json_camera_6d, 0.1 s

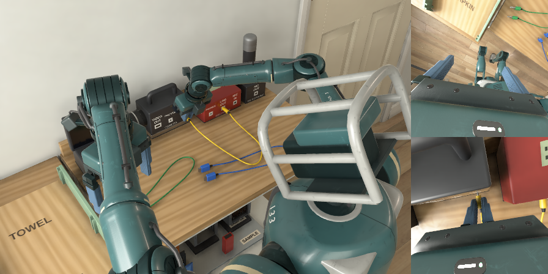R -60 -69 1486, -23 47 85, 81 -40 44, 11. L -151 93 845, 1 75 66, 60 -54 59, 110. Base. Camera 988, -1 -75 -66
{"right": {"position": [-0.060, -0.069, 1.486], "rotation": [-0.546, -0.785, 0.292, 0.806, -0.399, 0.437], "gripper": 0.011}, "left": {"position": [-0.151, 0.093, 0.845], "rotation": [-0.801, -0.389, 0.455, 0.599, -0.538, 0.594], "gripper": 0.110}, "base": [0.000, 0.000, 0.000]}

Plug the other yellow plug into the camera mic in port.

{"right": {"position": [-0.061, -0.072, 1.488], "rotation": [-0.544, -0.789, 0.285, 0.807, -0.399, 0.435], "gripper": 0.000}, "left": {"position": [-0.151, 0.093, 0.845], "rotation": [-0.801, -0.389, 0.455, 0.599, -0.538, 0.594], "gripper": 0.110}, "base": [0.000, 0.000, 0.000]}
